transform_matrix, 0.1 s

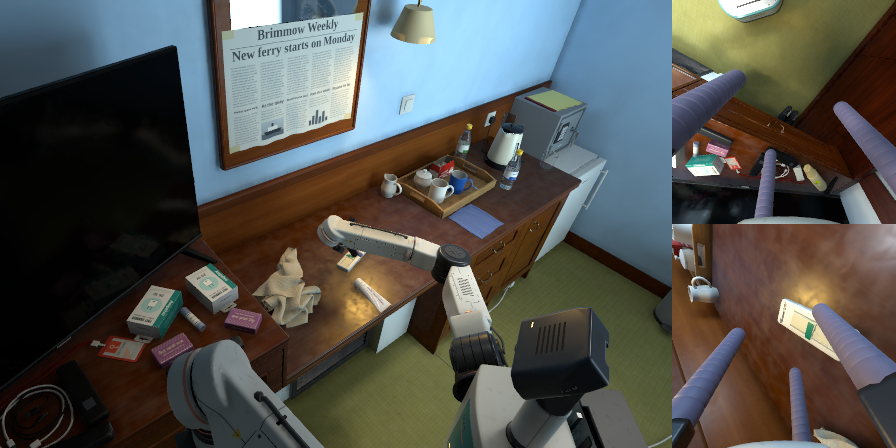R 380 -849 107, -33 -62 -71, -60 72 -35, 91. L 574 147 481, 0 0 -100, 0 100 0, 116. Camera 453 425 1205, 0 -78 -62, -99 -7 9
right matrix: -0.727 -0.603 -0.327 0.380 -0.315 0.717 -0.622 -0.849 0.610 -0.349 -0.712 0.107; gripper: 0.091
left matrix: -1.000 0.000 -0.001 0.574 0.000 1.000 0.002 0.147 0.001 0.002 -1.000 0.481; gripper: 0.116

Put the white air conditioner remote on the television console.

right matrix: -0.726 -0.604 -0.328 0.380 -0.315 0.717 -0.622 -0.851 0.611 -0.349 -0.711 0.104
left matrix: -1.000 0.000 0.000 0.574 0.000 1.000 0.001 0.147 0.000 0.001 -1.000 0.481
